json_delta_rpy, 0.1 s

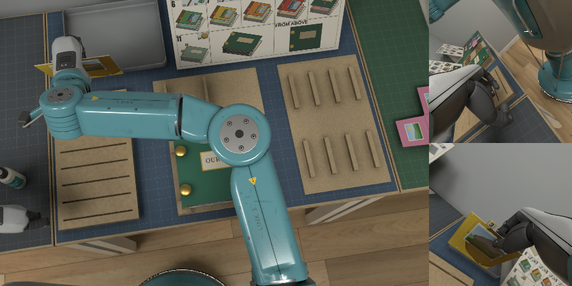R 646 75 205, 37 1 -93, 93 1 37, 0, tips 15 40 124, 21 53 126, 4 54 125. L 345 227 94, 0 0 -100, -1 100 0, 23, tips 16 -20 106, 17 -73 107, 6 -44 74. Base. Camera 199 -143 979, 29 -4 -95, -14 -99 0

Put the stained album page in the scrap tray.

{"right": {"position": {"x": 7.5, "y": -3.6, "z": -1.8}, "rotation": {"roll": 0.1, "pitch": -2.2, "yaw": 0.0}}}
